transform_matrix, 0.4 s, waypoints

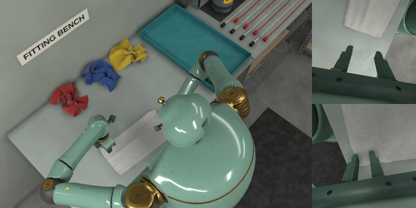R 311 -155 774, 3 0 -100, 100 0 3, 23. L 412 174 972, 1 0 -100, -100 0 -1, 48. Base. Camera -127 427 2330, 34 -36 -87, -73 -69 1
right matrix: -0.004 1.000 0.025 0.311 1.000 0.004 0.000 -0.155 -0.001 0.025 -1.000 0.774; gripper: 0.023
left matrix: 0.004 -1.000 0.006 0.412 -1.000 -0.004 -0.004 0.174 0.004 -0.006 -1.000 0.972; gripper: 0.048
base: 0.000 0.000 0.000

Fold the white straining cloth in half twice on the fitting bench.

right matrix: -0.004 1.000 0.021 0.306 1.000 0.004 -0.002 -0.157 -0.002 0.021 -1.000 0.773; gripper: 0.017
left matrix: 0.004 -1.000 0.006 0.412 -1.000 -0.004 -0.003 0.174 0.003 -0.006 -1.000 0.972
